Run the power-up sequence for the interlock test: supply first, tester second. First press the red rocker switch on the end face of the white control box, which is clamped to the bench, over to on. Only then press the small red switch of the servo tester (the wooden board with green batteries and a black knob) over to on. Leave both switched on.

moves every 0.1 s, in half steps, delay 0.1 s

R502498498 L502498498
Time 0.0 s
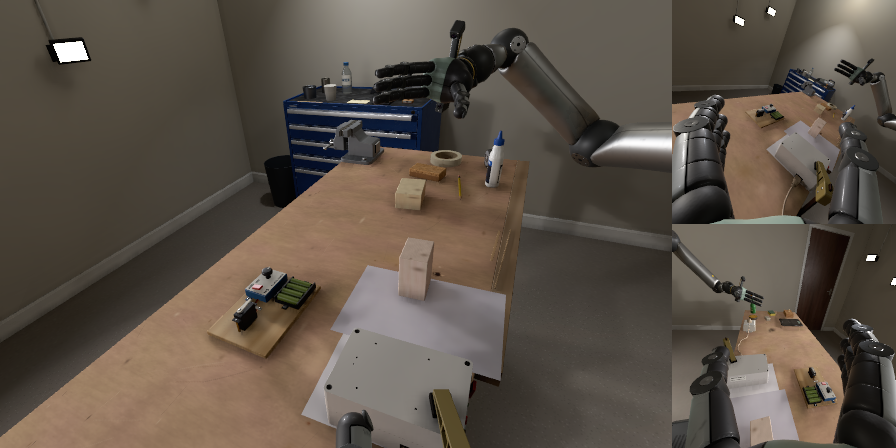C531 R532535407437508423423481561126t500425645i523574647m500574647r477574647e637572440 L481554275481507598594471520126t500576645i523426647m500426647r477426647e550498192

Rt500507503i500496502m500496502r500496502
Rt500532510i500481507m500481507r500481507
Rt500566508i500458510m500458510r500458510
Rt500593493i500446508m500446508r500446508
Rt500593476i500450502m500450502r500450502
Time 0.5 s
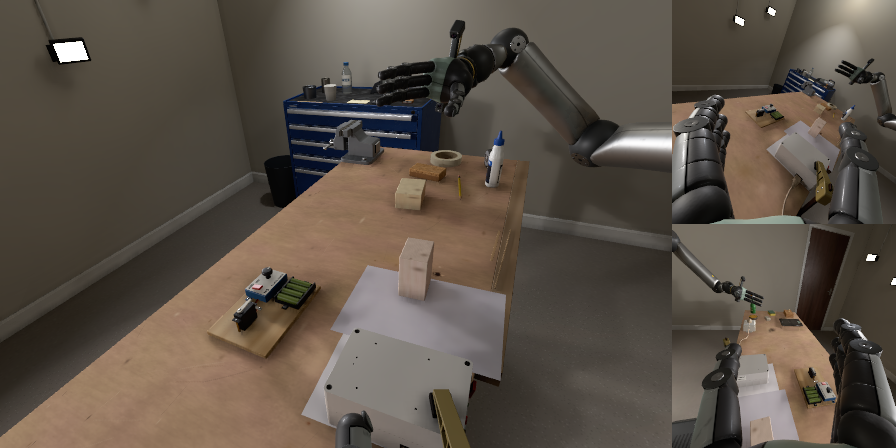C531 R532534407437508423423481561093t500448653i523558653m500558653r477558653e636572440 L481554275481507598594471520126t500576645i523426647m500426647r477426647e550498192

Ri500468499m500468499r500468499
Rt500531483i500489499m500489499r500489499
Rt500513492i500498499m500487498r500498499
Rt500507494i500496492m500476490r500496492
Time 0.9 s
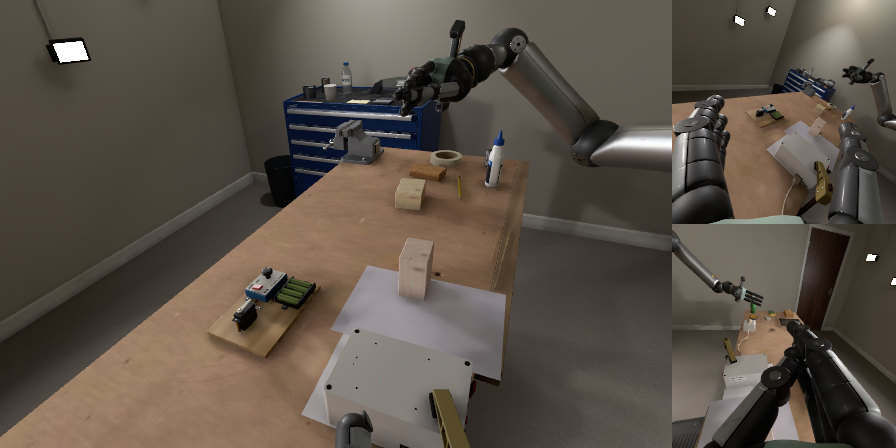C531 R532534407437508423423481561000t500519644i523512656m500530658r477512656e636572440 L481554275481507598594471520126t500576645i523426647m500426647r477426647e550498192

Rt500492500i500492475m500478472r500492475
Rt500485499i500498458m500482457r500498458
Rt500484500i500505463m500487459r500505463
Rt500484502i500510476m500487468r500510476
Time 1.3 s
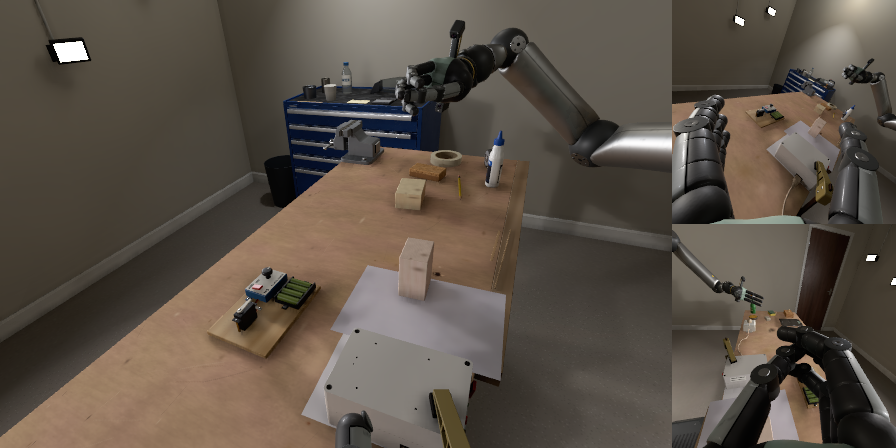C531 R532534407437508423423481561000t500517641i523501633m500527645r477501633e636572440 L481554275481507598594471520126t500576645i523426647m500426647r477426647e550498192

Rt500491500
Rt500494500m500501496
Rt500497500i500502499m500499496r500502499
R505506493504500501500t500499500m500499496
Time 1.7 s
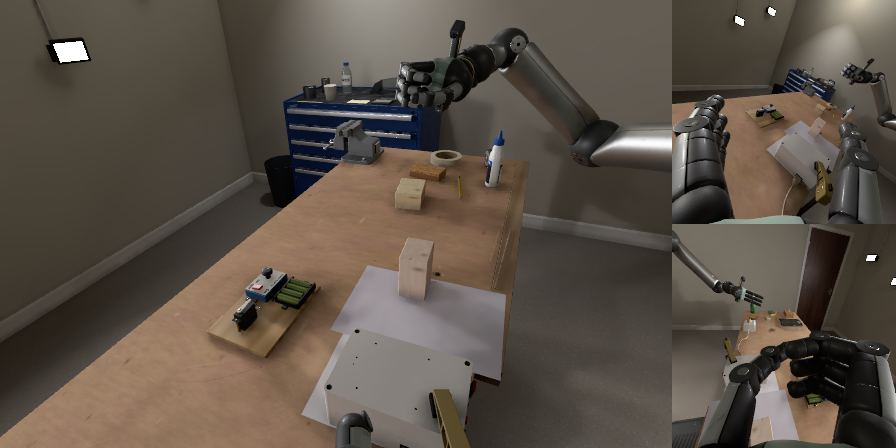C531 R532534407437508423423481561000t500501643i523510609m500514613r477510609e636572440 L481554275481507598594471520126t500576645i523426647m500426647r477426647e550498192

R508516479510498500500t500499501m500499497
R511526463516496499500t500500501m500499498
R515536450524494500500t500500501
R517548438531494499500t500501501m500499499
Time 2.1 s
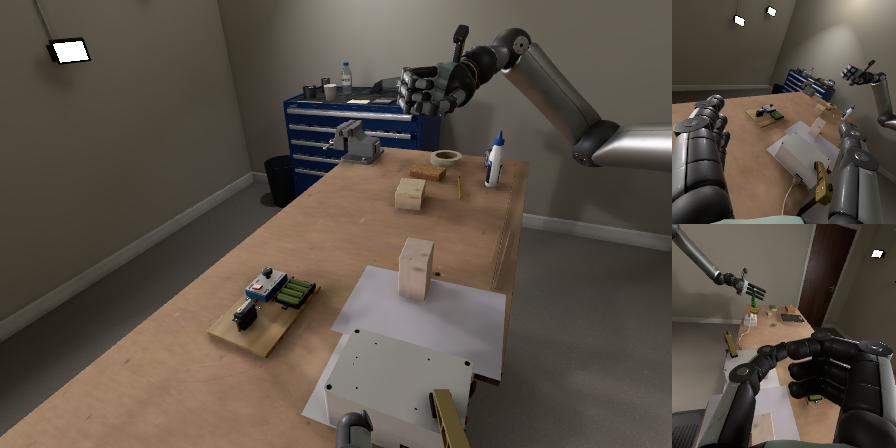C531 R533538402438513423422477558000t500499644i523511609m500513609r477511609e637572440 L481554275481507598594471520126t500576645i523426647m500426647r477426647e550498192

R519556430533494500500
R519560428535492500500t500501500m500499500
R519560428537492498500e501480506
R519558428537492498500e501472508
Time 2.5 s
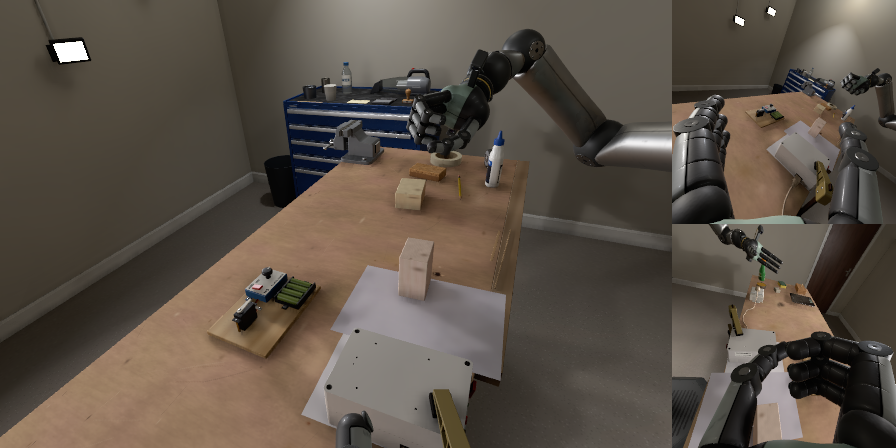C531 R537551388442532425419465547000t500500645i523511609m500512608r477511609e639571440 L481554275481507598594471520126t500576645i523426647m500426647r477426647e550498192

R521560427536492500500
R521560427535492500500e479482502
R521562429535492498500e469480501
R520564431537492498500e463472502
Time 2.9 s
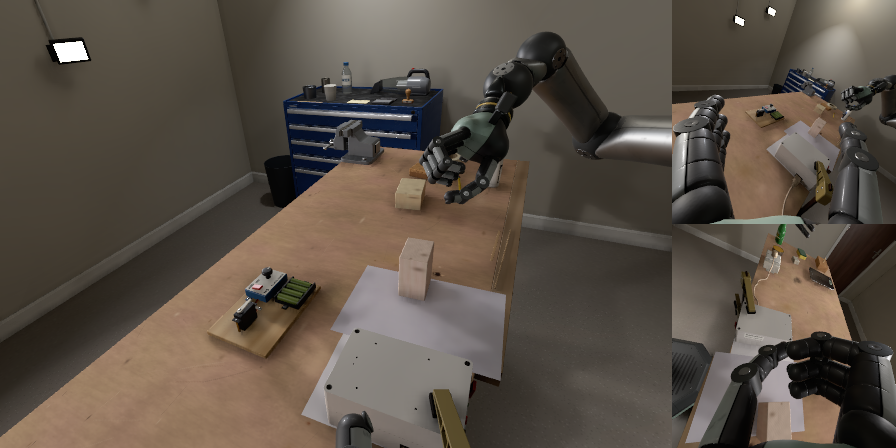C531 R540565372447552433417454531000t500500645i523511609m500511608r477511609e637567442 L481554275481507598594471520126t500576645i523426647m500426647r477426647e550499192

R521564429535492500500e452470497
R520564431535492500500e444464496
R520566432537492498500e428454491
R520568434537494498500e416446483
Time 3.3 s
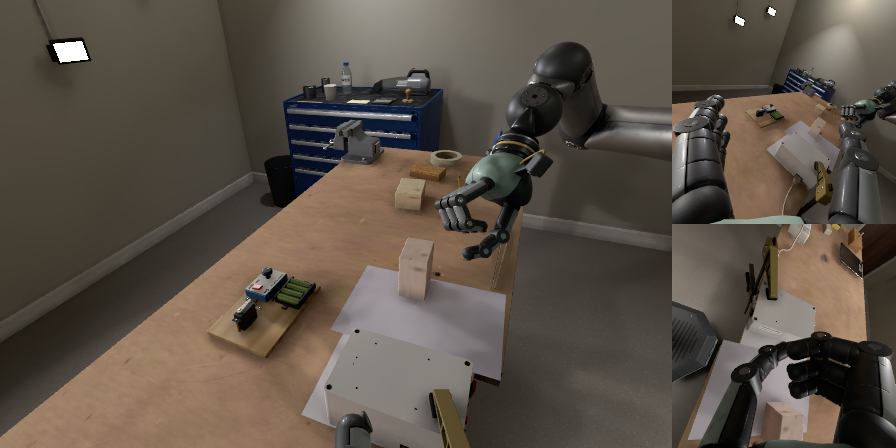C531 R544580357451569447415449513000t500500645i523511609m500511608r477511609e627560441 L481554275481507598594471520126t500576645i523426647m500426647r477426647e550499192

R520570434536494500500e404440471
R520568445533492500500e407440463
R520564455529492499500e411444454
R516552468525496498500e425448456
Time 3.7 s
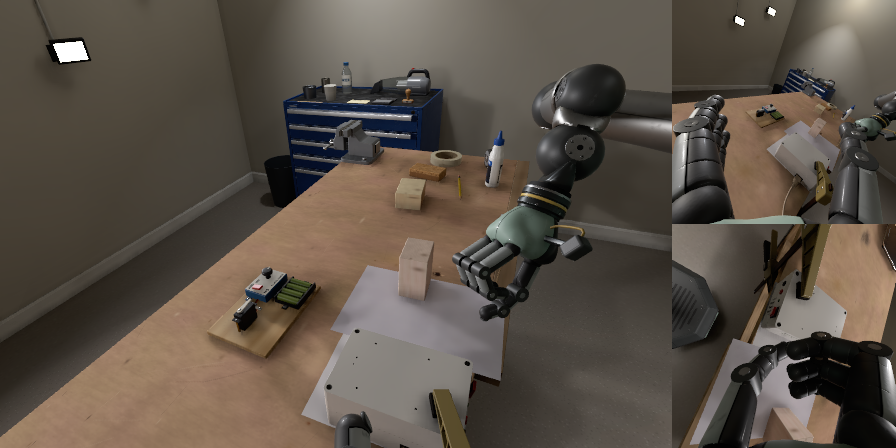C531 R548595343454581464414449494000t500500645i523511609m500511608r477511609e608548436 L481554275481507598594471520126t500576645i523426647m500426647r477426647e550498192

R514538480518498499500e445454464
R510524490510498500500e469476478
Re489492492
hold
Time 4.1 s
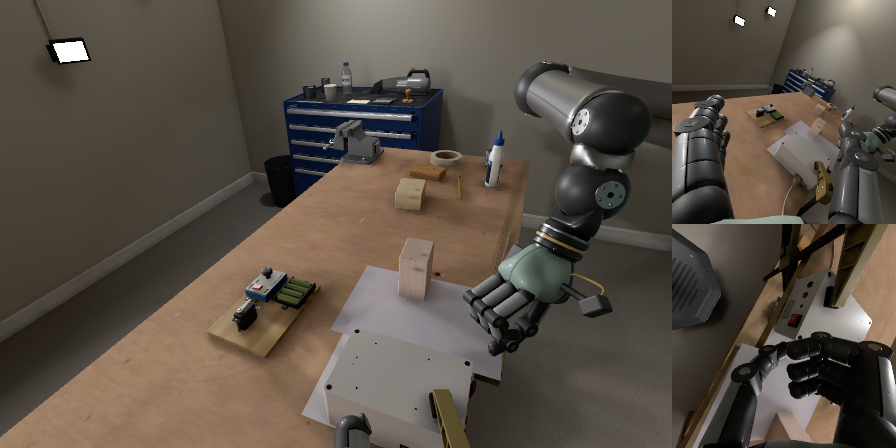C531 R550604339455586475414451485000t500500645i523511609m500511608r477511609e595539428 L481553275481507598594471520126t500576645i523426647m500426647r477426647e550498192

hold
R502498500
L504498501
hold
R506498501
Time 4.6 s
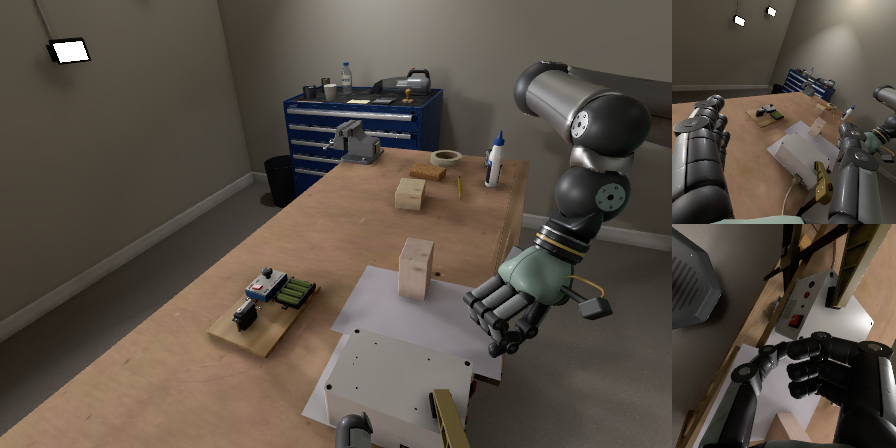C531 R550605339455586475414451485000t500500645i523511609m500511608r477511609e595539428 L481554275481507598594471520126t500576645i523426647m500426647r477426647e550499192

hold
hold
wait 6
R498516475e473490479
R494534454e449486456
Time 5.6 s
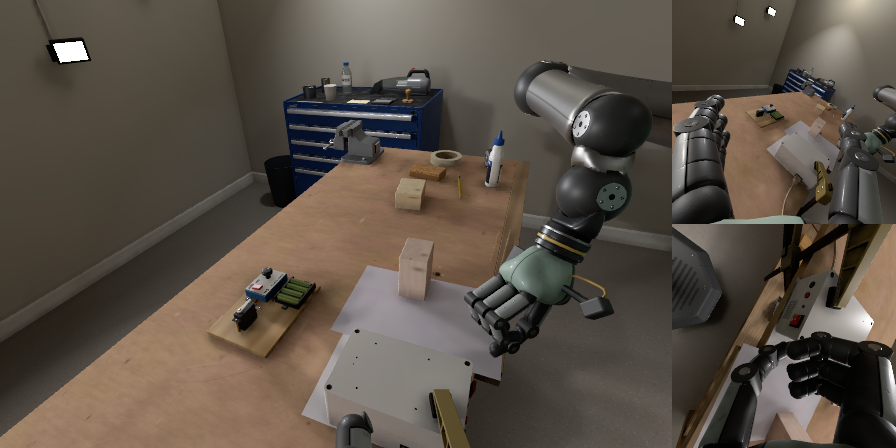C531 R550605339456586475414451485000t500500645i523511609m500511608r477511609e595538428 L481554275481507598594471520126t500576645i523426647m500426647r477426647e550498192

R480538452
R469532466
R474516487
R483502503
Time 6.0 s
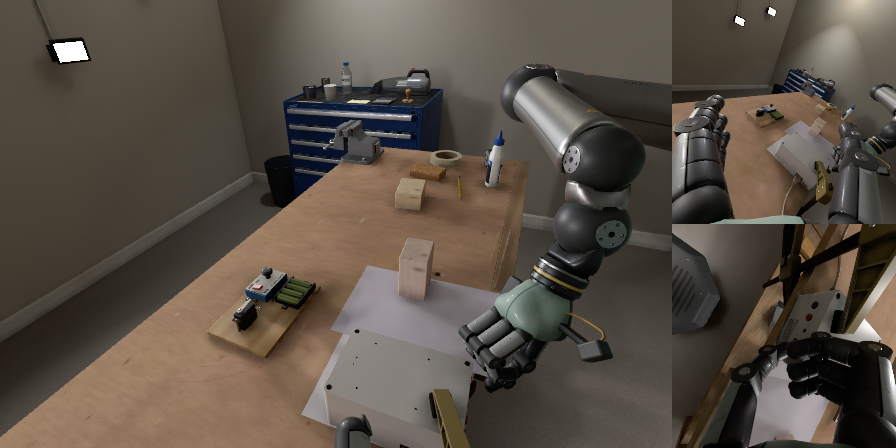C531 R546612329456586475414451485000t500500645i523511609m500511608r477511609e585539420 L481554275481507598594471520126t500576645i523426647m500426647r477426647e550498192

R490494508
R491492506
R493492503
R495492503
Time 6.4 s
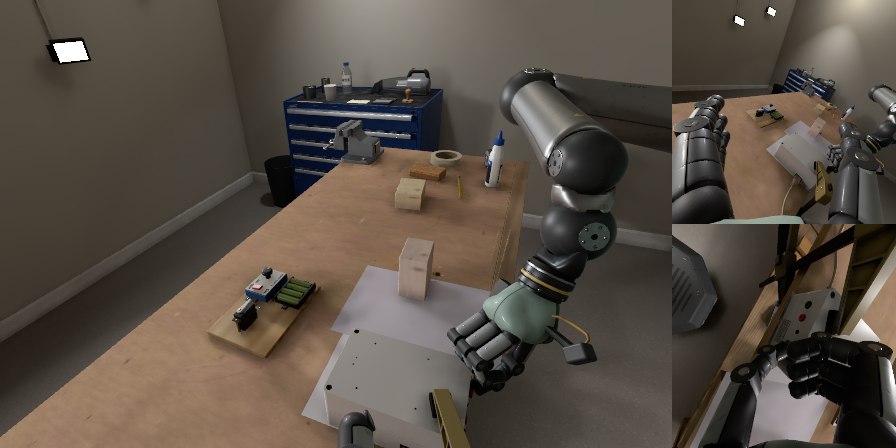C531 R543612330456586474414451484000t500498646i523511609m500511608r477511609e585540420 L481553275481507598594471520126t500576645i523426647m500426647r477426647e550498192

Rt500504498
hold
R499498504t500506498
Rt500506497
R502496502t500507497
R513486496
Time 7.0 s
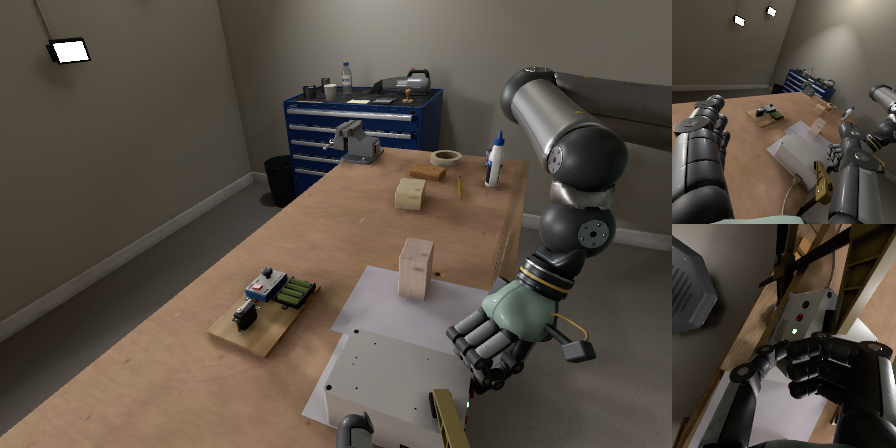C531 R542611330456586474414451484000t500497646i523511609m500511608r477511609e585540420 L481554275481507598594471520126t500576645i523426647m500426647r477426647e550498192

R524470490t500507497
R526452492t500502499
R514436499500502500500t500498501
R487432516496510499500
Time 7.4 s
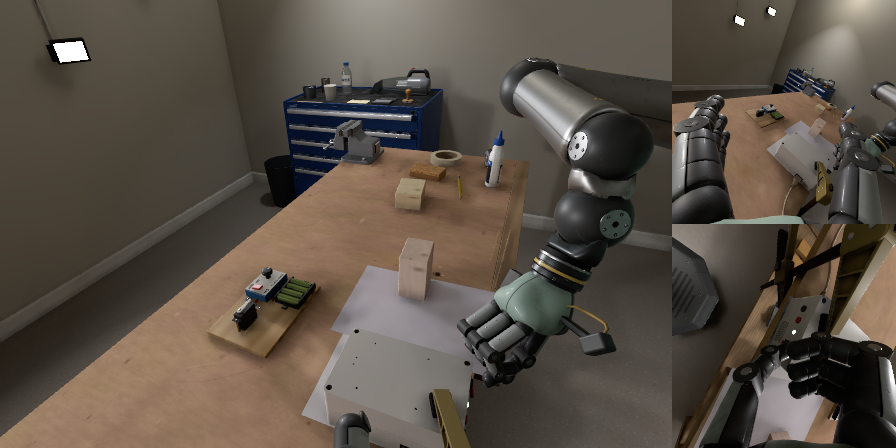C531 R546606329456586474414451485000t500503644i523511609m500511608r477511609e585534419 L481554275481507598594471520126t500576645i523426647m500426647r477426647e550498192

R461434536492518499500
R440446552490526498500e534482526
R428460560490530498500e527492521
R426472564488532498500e523502518
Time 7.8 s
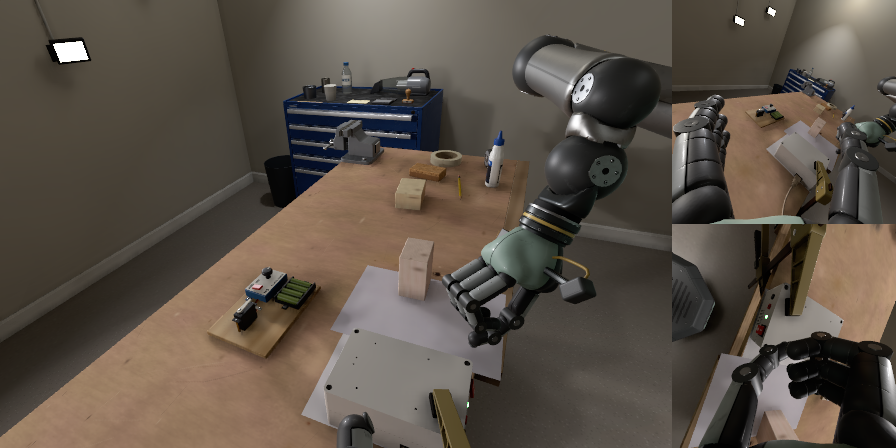C531 R538592335453585476413451498000t500501645i523511609m500511608r477511609e591527423 L481554275481507598594471520126t500576645i523426647m500426647r477426647e550498192

R425482566488534498500e517510517
R425488570488532498500e512512512
R424492572490532498500e506512509
R427496570490532500500e501514504
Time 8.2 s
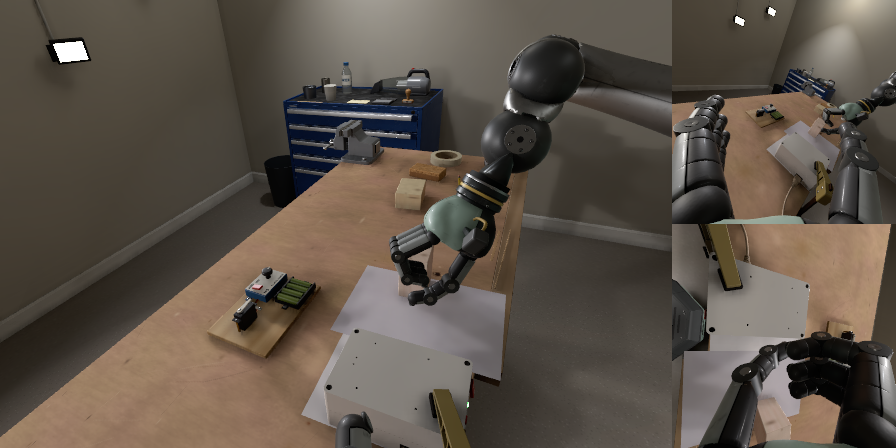C531 R521588350450584481414455524000t500501645i523511609m500511608r477511609e595528426 L481554275481507598594471520126t500576645i523426647m500426647r477426647e550498192

R426500572490534500500e496512499
R426504572488534498500e492512497
R427506570488532498500e485512491
R427508570490532500500e482514489
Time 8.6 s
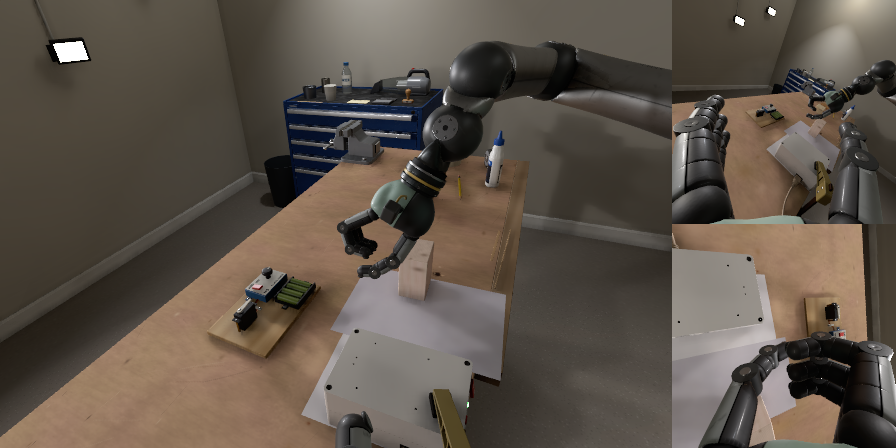C531 R504588366448584487422459548000t500501645i523511609m500511608r477511609e594531426 L481554275481507598594471520126t500576645i523426647m500426647r477426647e550498192

R429510569490532500500e477512484
R429516569490534498500e473512479
R427518568490534498500e470512474
R427522566490532500500e463520469
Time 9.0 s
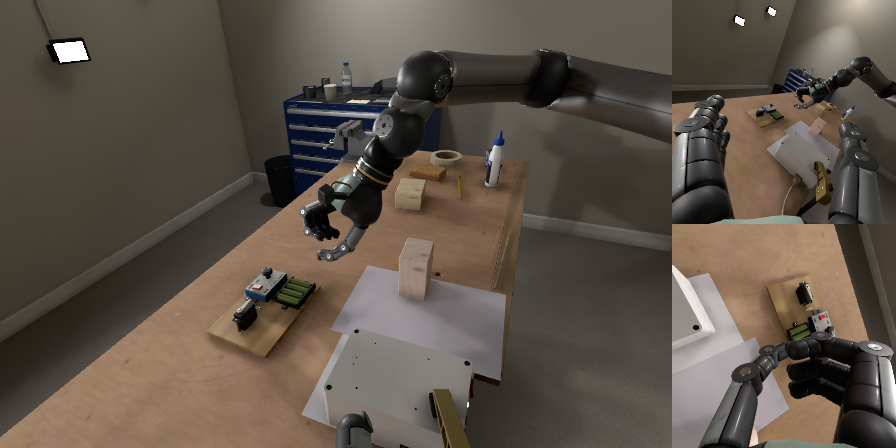C531 R487591381447584493436466569000t500501645i523511609m500511608r477511609e590533423 L481554275481507598594471520126t500576645i523426647m500426647r477426647e550498192

R428526560490532500500e456536462
R434534549490530500500e455548457
R447538537492526501500e455540455
R462536522494520499500e466526461
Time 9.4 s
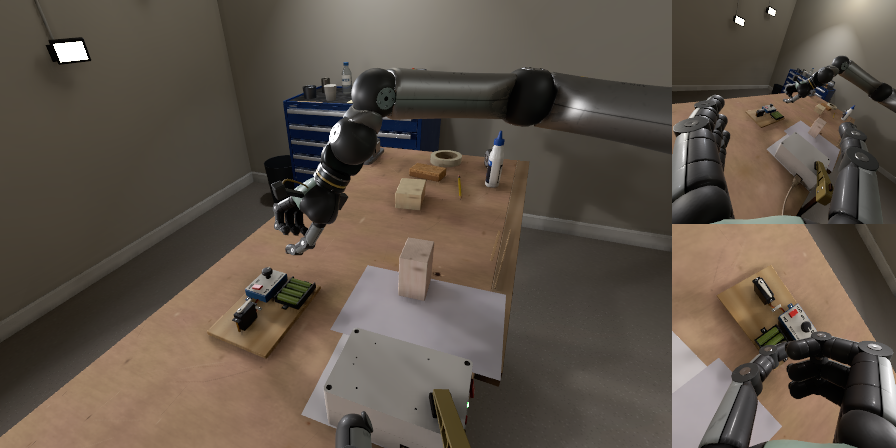C531 R471597395447585498454473585000t500501645i523511609m500511608r477511609e581540416 L481554275481507598594471520126t500576645i523426647m500426647r477426647e550498192

R476528510496512499500e475524469 Le496504499
R489512502500506502500
hold
hold
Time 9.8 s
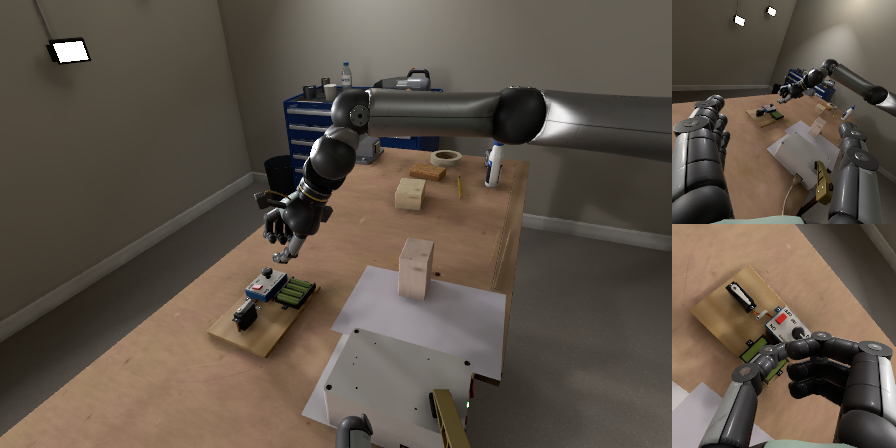C531 R465604398448585501463476590000t500501645i523511609m500511608r477511609e576545410 L481554275481507598593471520126t500576645i523426647m500426647r477426647e550498192

hold
hold
hold
hold
hold
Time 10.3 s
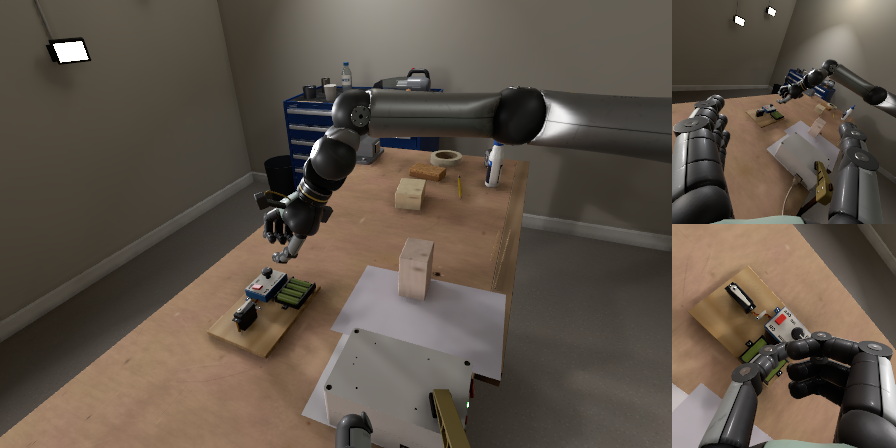C531 R465604398447585501463476590000t500501645i523511609m500511608r477511609e576545410 L481554275481507598594471520126t500576645i523426647m500426647r477426647e550498192

hold
R489506496498506500500
R473518489498512500500e466518449 Le496506499
R462530483498516500500e459530432
R462538483498518498500e456524425
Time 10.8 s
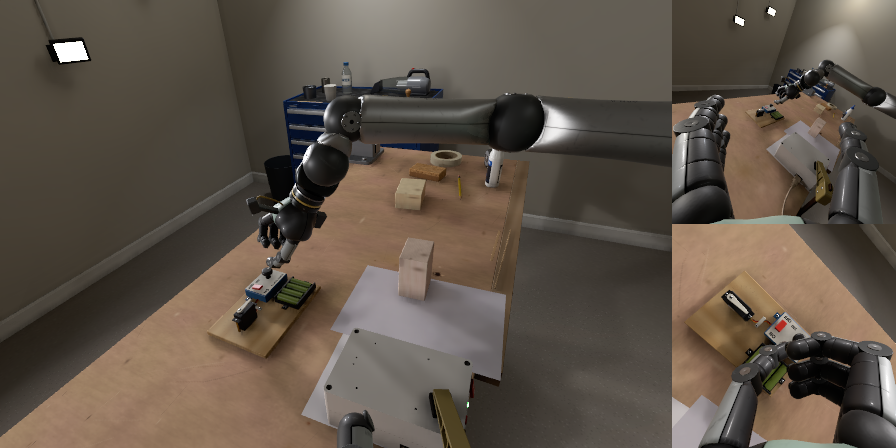C531 R460607396448585503468477592000t500501645i523511609m500511608r477511609e572546405 L481554275481507598594471520126t500576645i523426647m500426647r477426647e550498192

R474538487498516498500
R485536491500512500500
R498530498500508502500
R504520499
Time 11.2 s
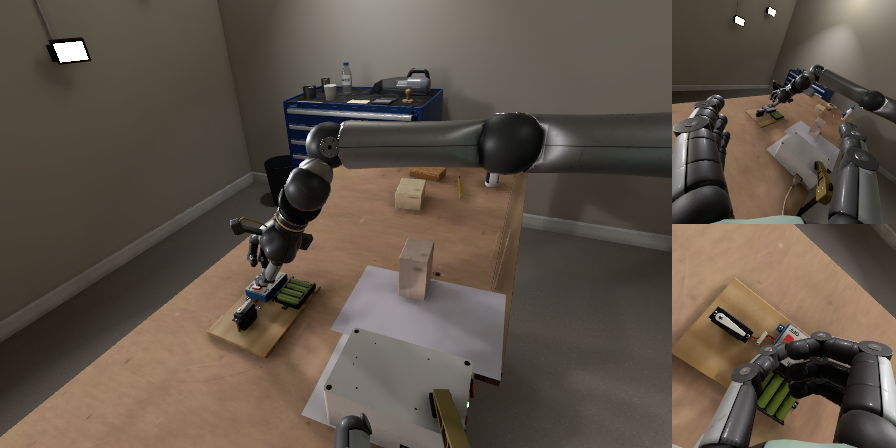C531 R454615394450586508478478595000t500501645i523511609m500511608r477511609e565550392 L481554275481507598594471520126t500576645i523426647m500426647r477426647e551498192

R508514501
R509512497
R511508498
R509502497t500498501
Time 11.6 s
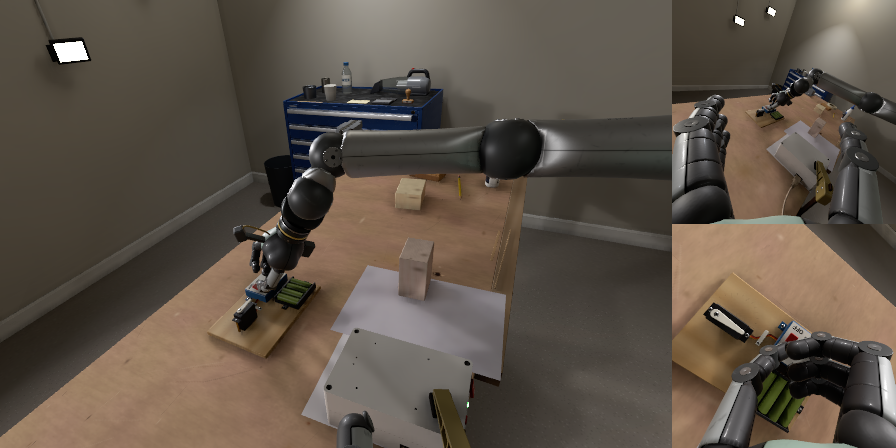C531 R455618394449586508479478595000t500502644i523511609m500511608r477511609e566553393 L481554275481507598594471520126t500576645i523426647m500426647r477426647e551498192

hold
R506500501
Rt500496502
hold
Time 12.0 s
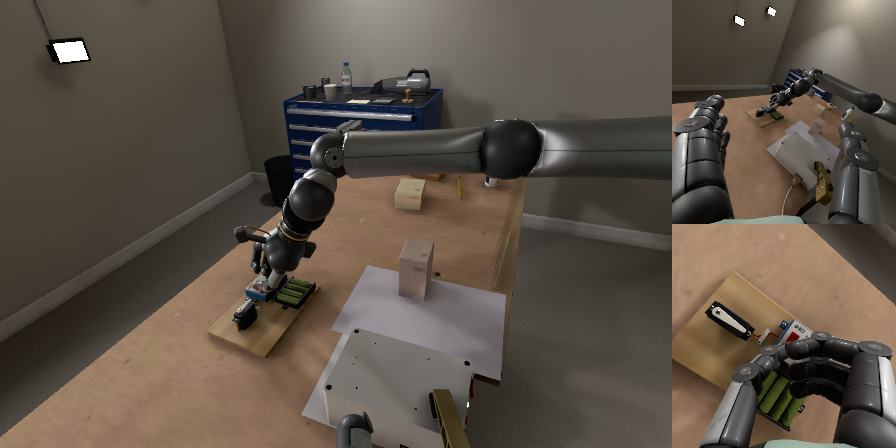C531 R455618393449586508479478595000t500502644i523511609m500511608r477511609e567553394 L481554275481507598594471520126t500576645i523426647m500426647r477426647e551498192

R506496501
R508480501
R514458502500498500500e503494507
R528434505500492500500t500501500e515494531
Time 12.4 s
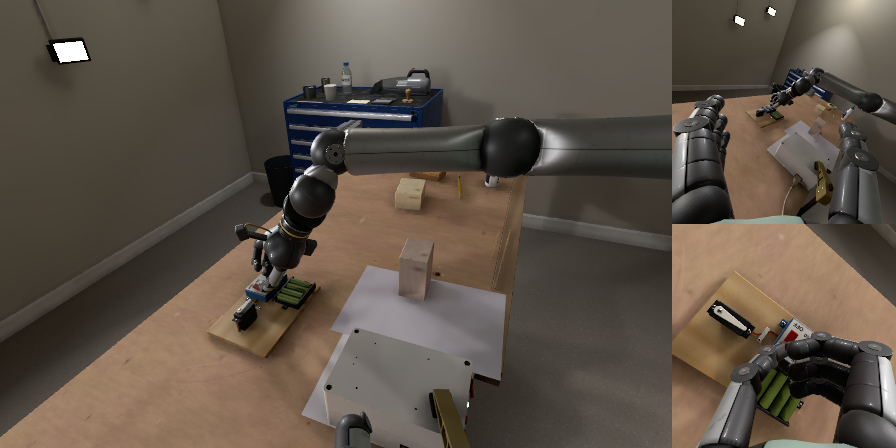C531 R456616394449586508479478595000t500499646i523511609m500511608r477511609e567553395 L481554275481507598594471520126t500576645i523426647m500426647r477426647e551498192

R543420508502486500500t500501499
R552414513502484500500
R552420513502484502500
R545434510502486502500e526476539 L502498500
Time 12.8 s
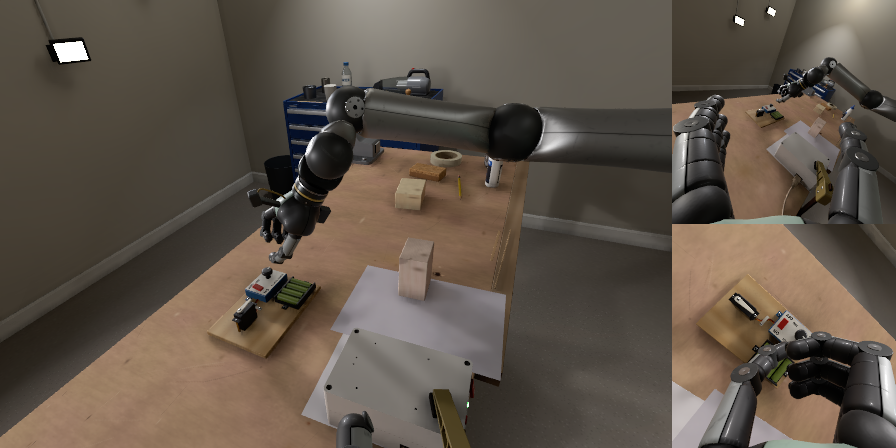C531 R465599396448585505470477592000t500500645i523511609m500511608r477511609e573551405 L481554275481507598594471520126t500576645i523426647m500426647r477426647e550498192

R535452506500488500500e517478527
R522474504e508484512
R508490501e500492502
Re495500495
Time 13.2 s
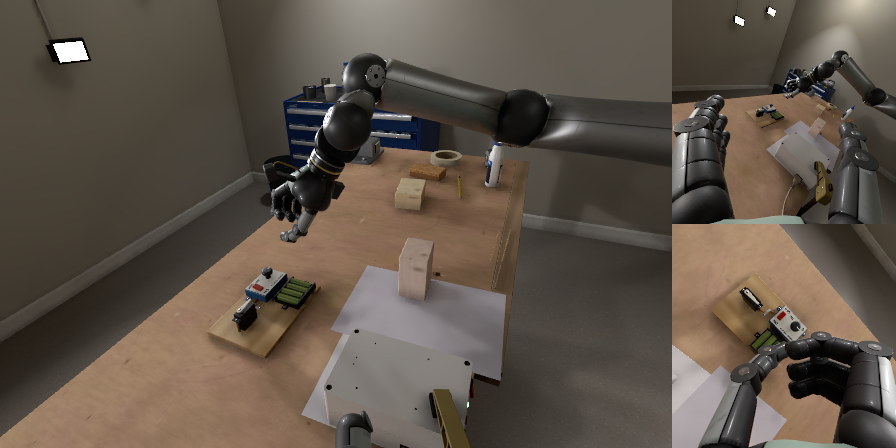C531 R471591397447585501464476590000t500500645i523511609m500511608r477511609e578547412 L481554275481507598594471520126t500576645i523426647m500426647r477426647e551499192

hold
hold
hold
hold
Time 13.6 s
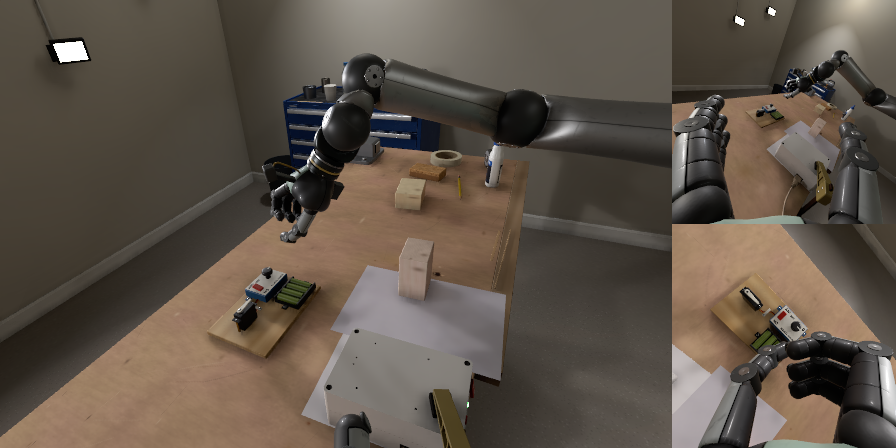C531 R471591397447585501464476590000t500500645i523511609m500511608r477511609e578547412 L481554275481507598594471520126t500576645i523426647m500426647r477426647e551499192

R504498501
hold
hold
hold
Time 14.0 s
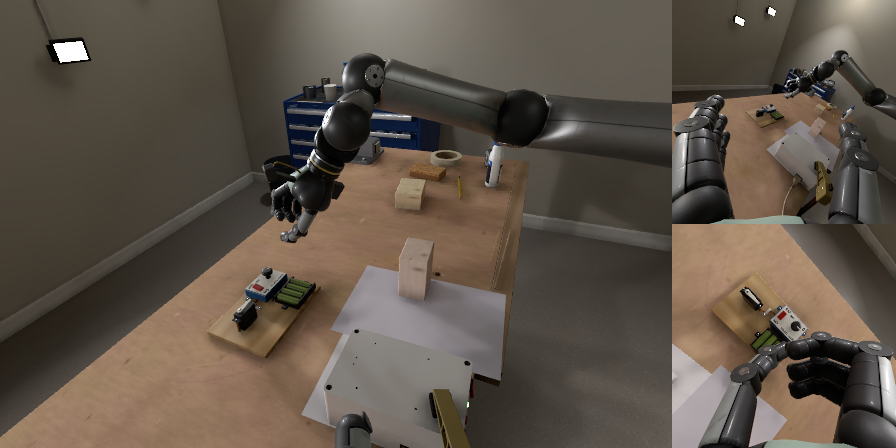C531 R471591397447585501464476590000t500500645i523511609m500511608r477511609e578547412 L481554275481507598594471520126t500576645i523426647m500426647r477426647e551499192

hold
hold
